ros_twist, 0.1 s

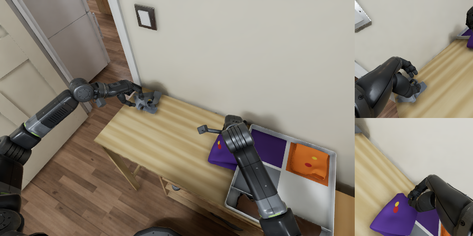R 604 -80 952, 10 2 -99, 97 23 10, 0, tips 15 36 125, 24 49 125, 6 51 125, -10 43 56, -22 42 51. L 565 315 993, 23 -30 -93, -89 31 -32, 27, tips 15 -27 124, 24 -69 125, 6 -68 125, -10 -40 66, -22 -40 59. Base. Camera 182 -123 1613, 50 31 -81, 47 -88 -5

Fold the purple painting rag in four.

right_twist: {linear: {x: -0.027, y: 0.037, z: 0.133}, angular: {x: 0.04, y: -0.09, z: 0.00}}
right_gripper: {position: 0.000}
right_thumb: {thumb_x: 0.000, thumb_y: 0.000, thumb_z: 0.000}
right_index: {index_x: 0.000, index_y: 0.000, index_z: 0.000}
right_middle: {middle_x: 0.000, middle_y: 0.000, middle_z: 0.000}
right_ring: {ring_x: 0.000, ring_y: 0.000, ring_z: 0.000}
right_little: {little_x: 0.000, little_y: 0.000, little_z: 0.000}
left_twist: {linear: {x: -0.039, y: -0.080, z: 0.001}, angular: {x: -0.51, y: 0.31, z: -0.04}}
left_gripper: {position: 0.029}
left_thumb: {thumb_x: 0.000, thumb_y: 0.000, thumb_z: 0.000}
left_index: {index_x: 0.000, index_y: 0.000, index_z: 0.000}
left_middle: {middle_x: 0.000, middle_y: 0.000, middle_z: 0.000}
left_ring: {ring_x: 0.000, ring_y: 0.000, ring_z: 0.000}
left_little: {little_x: 0.003, little_y: 0.003, little_z: 0.010}
cmd_vel: {linear: {x: 0.000, y: 0.000}, angular: {z: 0.00}}
